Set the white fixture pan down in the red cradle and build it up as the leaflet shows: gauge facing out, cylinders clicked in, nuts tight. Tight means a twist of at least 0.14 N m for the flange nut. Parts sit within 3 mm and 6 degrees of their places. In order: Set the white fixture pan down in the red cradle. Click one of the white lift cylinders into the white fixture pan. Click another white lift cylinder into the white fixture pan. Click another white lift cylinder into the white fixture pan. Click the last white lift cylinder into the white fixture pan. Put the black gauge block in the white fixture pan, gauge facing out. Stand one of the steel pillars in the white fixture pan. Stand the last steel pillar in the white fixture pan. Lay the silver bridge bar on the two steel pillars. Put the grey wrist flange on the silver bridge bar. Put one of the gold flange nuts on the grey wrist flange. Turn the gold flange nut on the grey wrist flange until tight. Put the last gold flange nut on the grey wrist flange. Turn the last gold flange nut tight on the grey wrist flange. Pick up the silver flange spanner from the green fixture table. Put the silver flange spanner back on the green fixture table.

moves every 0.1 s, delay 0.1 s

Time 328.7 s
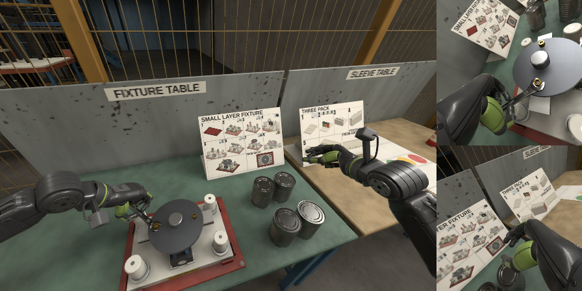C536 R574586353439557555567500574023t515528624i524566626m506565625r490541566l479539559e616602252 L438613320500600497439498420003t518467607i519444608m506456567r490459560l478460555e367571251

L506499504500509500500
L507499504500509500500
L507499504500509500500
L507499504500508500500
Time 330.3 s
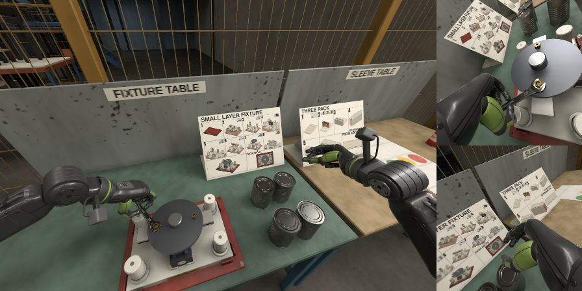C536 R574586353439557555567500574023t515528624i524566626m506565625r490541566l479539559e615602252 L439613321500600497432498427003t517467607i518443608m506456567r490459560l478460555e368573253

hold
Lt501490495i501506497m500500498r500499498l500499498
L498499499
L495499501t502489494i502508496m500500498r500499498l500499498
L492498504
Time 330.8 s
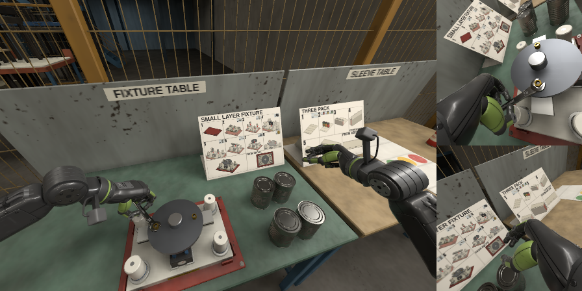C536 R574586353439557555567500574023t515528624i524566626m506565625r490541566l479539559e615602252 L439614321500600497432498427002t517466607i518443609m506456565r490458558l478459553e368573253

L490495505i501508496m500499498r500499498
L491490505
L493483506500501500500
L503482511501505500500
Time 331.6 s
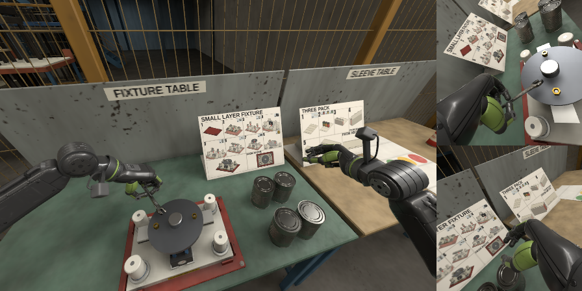C536 R574586353439557555567500574023t515528624i524566626m506565625r490541566l479539559e615602252 L444606332500600497420499440000t519462604i518442610m506455563r490457556l478458551e373577265

L540497517501519500500t499496499i502510493l500500499
L540498512501518500500
L541499507501518500500
L538501503501517499500
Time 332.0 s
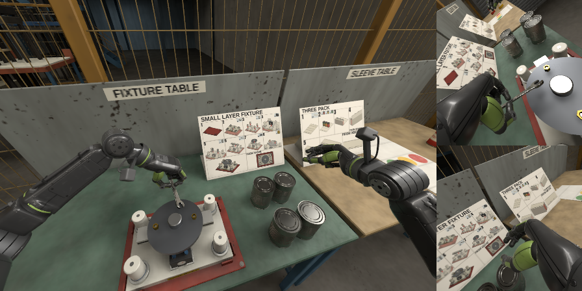C536 R574586353439557555567500574023t515528624i524566626m506565625r490541566l479539559e615602251 L462606339499600499406499465000t519462604i518442610m506455563r490457556l478458551e387583283

L531506499501513499500
L520510496501508500500
L510512494t499496499i502511492
L503510495
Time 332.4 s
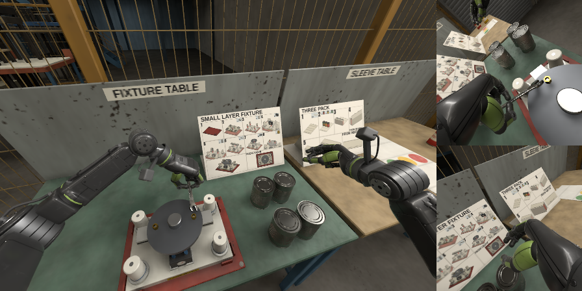C537 R574586353439557555567500574023t515528624i524566626m506565625r490541566l479539559e615602251 L474609339499600500402499482000t519462604i518442610m506455563r490457556l478458551e397586291

L500504497500500499500
hold
hold
L496498499500495500500
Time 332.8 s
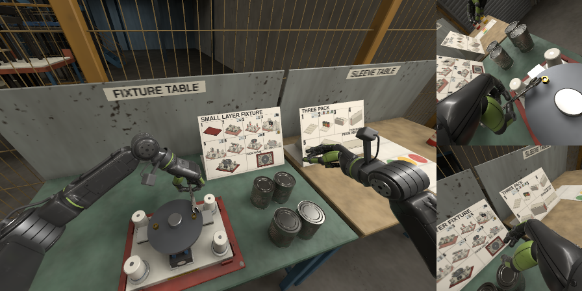C536 R574586353439557555567500574023t515528624i524566626m506565625r490541566l479539559e615602251 L475611338500600500402500482000t518463605i518442610m506455563r490457556l478458551e397587291

L492498499500490500500
L488497498501486499500t499496499i503511491
L486496498501484499500
L486496497500483500500
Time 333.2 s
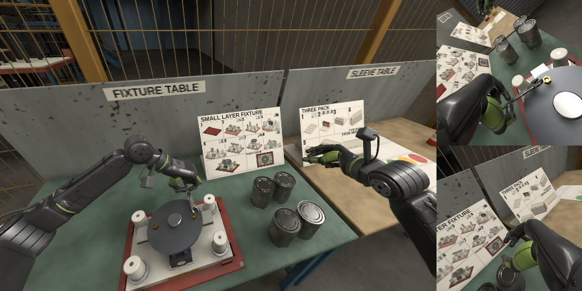C537 R574586353439557555567500574023t515528624i524566626m506565625r490541566l479539559e615602251 L471611338501600500406501466000t518463605i519442610m506455563r490457556l478458551e394587288

L487496495500482499500
L488497493500482499500
L489498492500483500500
L490498492500482500500
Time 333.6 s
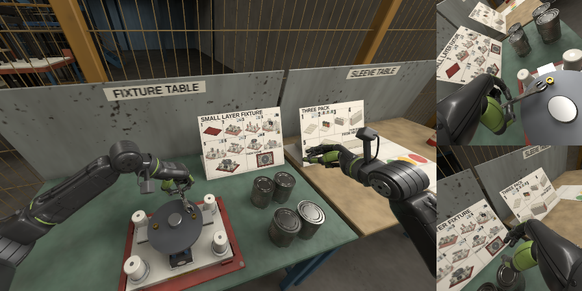C536 R574586353439557555567500574023t515528624i524566626m506565625r490541566l479539559e615602252 L466610336501600500418501442001t517464605i521443609m506455563r490457556l478458551e388587282

L490499491500482500500
L491499490500483499500
L492500489500482499500t501494498i499503500
L493501487500482500500
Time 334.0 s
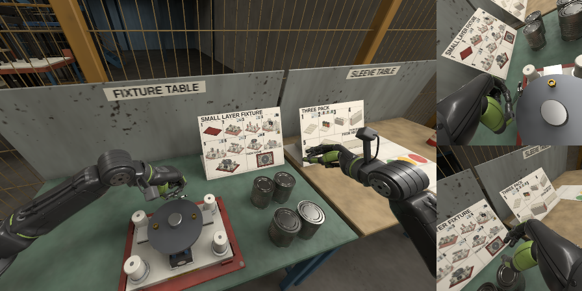C536 R574586353439557555567500574023t515528624i524566626m506565625r490541566l479539559e615602252 L462610332502600500437502422000t517462605i521450604m506455563r490457556l478458551e384586277

L493501487500483500500t501498502i499500504m500502511r500503510l501503509
L494501487500483500500t500497502
L494501488500484500500t500496501i500500501e498500497
L496503491500489500500t501496498i501503498r500500502
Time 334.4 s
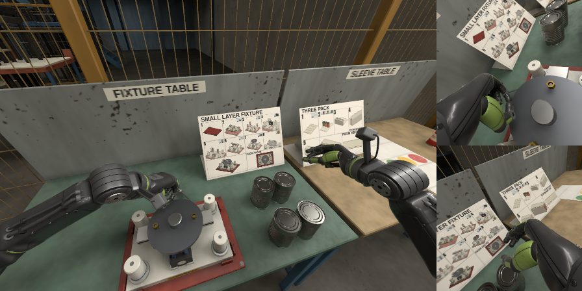C536 R574586353439557555567500574023t515528624i524566626m506565625r490541566l479539559e615602252 L459610327503600501460502409000t517460607i519448608m506457573r490460565l479462559e382587274

L498504494500494500500t502494496i501506496m500500498r500500498l501499498
L499504497500497500500t502491494i501509495m500500497r500500497
L499504499m500500497r500500497l501500497
L500505499m500500497r500500497l501500497
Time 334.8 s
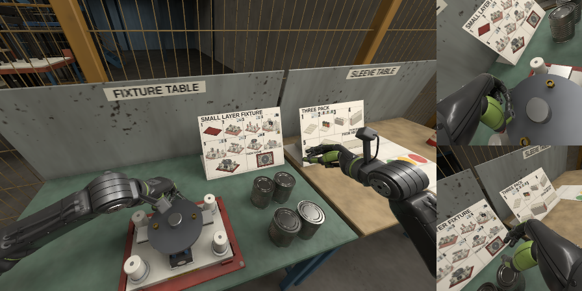C536 R574586353439557555567500574023t515528624i524566626m506565625r490541566l479539559e615602252 L458612325503600501468502405000t517459606i521449608m506457571r490460564l479461557e382588273

L500505499i499507496m500500497r500500497
Lt501493496i499506496m500500497r500500497l500500498
Lm500500497r500500497l500500498
Li497504497m500500497l500499498
